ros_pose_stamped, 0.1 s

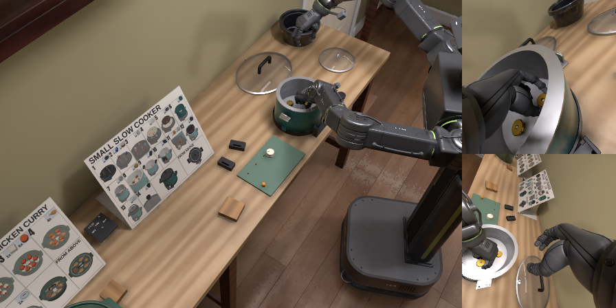R 563 -199 320, -1 0 -100, 87 49 0, 35, tips 13 15 104, 20 63 105, 5 63 105, -8 34 55, -18 33 50. L 516 -137 69, -14 -13 -98, -76 65 2, 8, tips -2 -25 104, 28 -53 105, 6 -38 58, -8 -34 53, -18 -34 47. Base. Camera 569 1144 1399, 12 -59 -80, -98 -19 0
right_pose: {position: {x: 0.5634, y: -0.1994, z: 0.3198}, orientation: {x: -0.503, y: -0.864, z: 0.000, w: 0.005}}
right_gripper: {position: 0.0355}
right_thumb: {thumb_x: 0.0129, thumb_y: 0.0152, thumb_z: 0.1043}
right_index: {index_x: 0.0197, index_y: 0.0635, index_z: 0.1050}
right_middle: {middle_x: 0.0053, middle_y: 0.0631, middle_z: 0.1051}
right_ring: {ring_x: -0.0085, ring_y: 0.0338, ring_z: 0.0553}
right_little: {little_x: -0.0176, little_y: 0.0329, little_z: 0.0498}
left_pose: {position: {x: 0.5162, y: -0.1365, z: 0.0691}, orientation: {x: 0.415, y: -0.905, z: 0.030, w: 0.090}}
left_gripper: {position: 0.0077}
left_thumb: {thumb_x: -0.0022, thumb_y: -0.0249, thumb_z: 0.1044}
left_index: {index_x: 0.0282, index_y: -0.0528, index_z: 0.1048}
left_middle: {middle_x: 0.0058, middle_y: -0.0377, middle_z: 0.0584}
left_ring: {ring_x: -0.0081, ring_y: -0.0344, ring_z: 0.0528}
left_little: {little_x: -0.0183, little_y: -0.0340, little_z: 0.0473}
base: {forward: 0.0000, left: 0.0000, turn_left: 0.000}

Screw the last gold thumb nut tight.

right_pose: {position: {x: 0.5632, y: -0.1993, z: 0.3200}, orientation: {x: -0.503, y: -0.864, z: 0.000, w: 0.005}}
right_gripper: {position: 0.0356}
right_thumb: {thumb_x: 0.0127, thumb_y: 0.0152, thumb_z: 0.1043}
right_middle: {middle_x: 0.0053, middle_y: 0.0632, middle_z: 0.1052}
right_ring: {ring_x: -0.0085, ring_y: 0.0336, ring_z: 0.0554}
right_little: {little_x: -0.0176, little_y: 0.0329, little_z: 0.0496}
left_pose: {position: {x: 0.5162, y: -0.1369, z: 0.0692}, orientation: {x: 0.415, y: -0.905, z: 0.033, w: 0.091}}
left_gripper: {position: 0.0182}
left_thumb: {thumb_x: 0.0111, thumb_y: -0.0173, thumb_z: 0.1044}
left_index: {index_x: 0.0154, index_y: -0.0595, index_z: 0.1049}
left_middle: {middle_x: 0.0058, middle_y: -0.0377, middle_z: 0.0581}
left_ring: {ring_x: -0.0081, ring_y: -0.0344, ring_z: 0.0525}
left_little: {little_x: -0.0180, little_y: -0.0340, little_z: 0.0470}
base: {forward: 0.0001, left: 0.0000, turn_left: 0.000}
